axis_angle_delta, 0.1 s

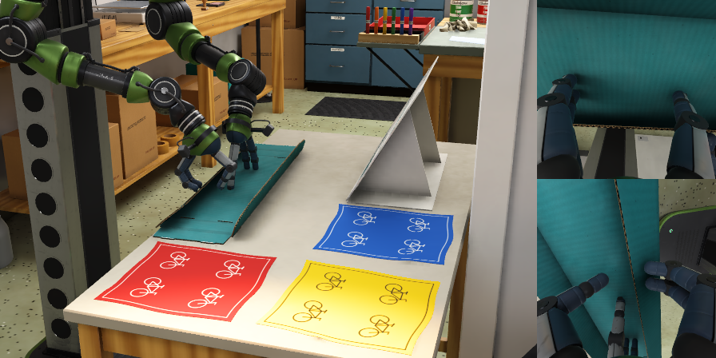R 365 -169 24, 14 -1 -99, -99 4 -14, 44, tips 0 -31 130, 12 30 130, -12 31 130. L 386 -21 16, 2 1 -100, 2 -100 -1, 126, tips 0 75 146, 12 -74 147, -12 -74 147. Base. Camera 1026 -1644 621, -31 89 -34, 95 33 -1

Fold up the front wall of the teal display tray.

right position: 0.6 0.2 -0.3; rotation: 0.07 -0.46 -0.88 0.9; gripper: 2.9; thumb: 0.0 0.0 0.0; index: 0.0 0.1 0.0; middle: 0.0 -1.5 -0.2
left position: -0.6 0.5 -1.7; rotation: 0.85 0.37 -0.37 2.5; gripper: 11.7; thumb: 0.0 -0.8 0.3; index: 0.0 0.0 0.0; middle: 0.0 0.6 0.2
base: 0.0 0.0 0.0
